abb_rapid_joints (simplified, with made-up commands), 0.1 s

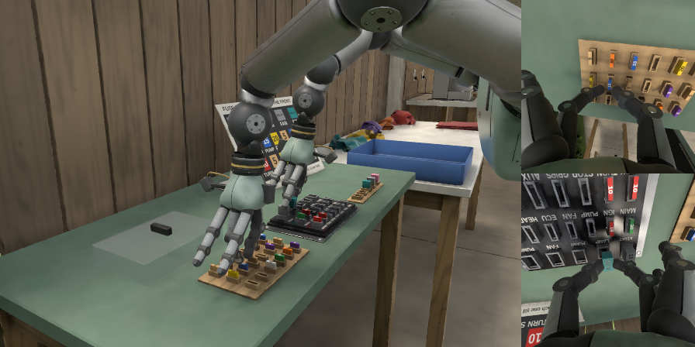R joints 113 4 -115 93 -59 13 100, 538 54 65, 14 10 -99, 16 98 12, 9, tips 0 -14 144, 23 79 145, 0 13 146, -23 79 145. L joints 121 45 -134 102 -70 12 -139, 535 351 49, 2 12 -99, -17 -98 -12, 9, tips 0 14 145, 23 -101 130, 0 -13 147, -23 -96 135. Torso joints 680. Base. Camera 262 951 373, 36 -90 -26, -93 -37 -1
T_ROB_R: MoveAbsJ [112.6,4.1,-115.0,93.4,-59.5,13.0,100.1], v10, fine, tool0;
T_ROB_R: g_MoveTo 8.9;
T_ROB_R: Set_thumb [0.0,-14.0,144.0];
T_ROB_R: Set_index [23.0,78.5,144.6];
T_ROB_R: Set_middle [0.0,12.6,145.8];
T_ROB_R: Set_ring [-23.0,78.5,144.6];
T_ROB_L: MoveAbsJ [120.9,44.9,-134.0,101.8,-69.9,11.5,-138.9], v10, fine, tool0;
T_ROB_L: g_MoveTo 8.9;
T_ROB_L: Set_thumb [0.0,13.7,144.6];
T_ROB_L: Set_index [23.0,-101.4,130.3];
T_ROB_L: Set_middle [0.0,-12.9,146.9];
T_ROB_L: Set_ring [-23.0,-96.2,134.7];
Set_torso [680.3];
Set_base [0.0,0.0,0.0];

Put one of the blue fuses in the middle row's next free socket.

T_ROB_R: MoveAbsJ [112.6,4.2,-115.0,93.6,-59.5,13.0,100.2], v10, fine, tool0;
T_ROB_R: g_MoveTo 0.0;
T_ROB_R: Set_thumb [0.0,7.9,132.7];
T_ROB_R: Set_index [23.0,78.2,144.8];
T_ROB_R: Set_middle [0.0,-19.6,126.5];
T_ROB_R: Set_ring [-23.0,78.2,144.8];
T_ROB_L: MoveAbsJ [118.2,45.5,-132.7,101.2,-69.6,9.3,-139.2], v150, fine, tool0;
T_ROB_L: g_MoveTo 9.1;
T_ROB_L: Set_thumb [0.0,13.5,144.7];
T_ROB_L: Set_index [23.0,-103.6,128.9];
T_ROB_L: Set_middle [0.0,-12.8,147.0];
T_ROB_L: Set_ring [-23.0,-100.6,130.5];
